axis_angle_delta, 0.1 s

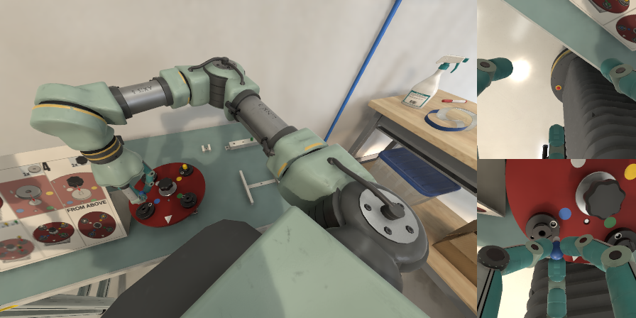R 424 -2 157, 0 -1 -100, -69 -72 1, 9, tips 0 -13 146, 12 6 146, -10 6 145. L 426 302 239, 0 0 -100, 64 -77 0, 94, tips 0 55 147, 48 -27 147, -48 -27 146. Base. Camera 86 -50 532, 51 -45 -73, -66 -75 0

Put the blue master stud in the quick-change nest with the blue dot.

right position: -0.3 2.2 -1.7; rotation: 0.97 -0.24 0.08 0.5; gripper: 0.0; thumb: 0.0 0.9 -0.5; index: -1.1 -0.8 -0.7; middle: 0.8 -0.5 -0.5
left position: 0.0 0.0 0.0; gripper: 9.4; thumb: 0.0 0.0 0.0; index: 0.0 0.0 0.0; middle: -0.1 0.0 0.0
base: 0.0 0.0 0.0
